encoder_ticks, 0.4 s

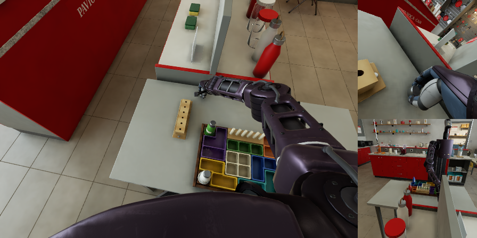R joints 59 26 -102 45 50 -22 53, 614 -210 15, 0 0 -100, 100 1 0, 18, tips 13 23 104, 20 54 105, 5 53 105, -8 34 53, -17 33 48. Torso joints 846. Base. Camera 116 -12 699, 48 -7 -88, -15 -99 0
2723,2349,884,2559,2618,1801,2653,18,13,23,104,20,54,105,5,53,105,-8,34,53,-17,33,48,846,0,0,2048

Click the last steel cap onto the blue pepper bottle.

2748,2462,917,2774,2501,1704,2753,3,15,42,98,18,44,102,5,44,102,-8,34,50,-17,33,45,846,0,0,2048
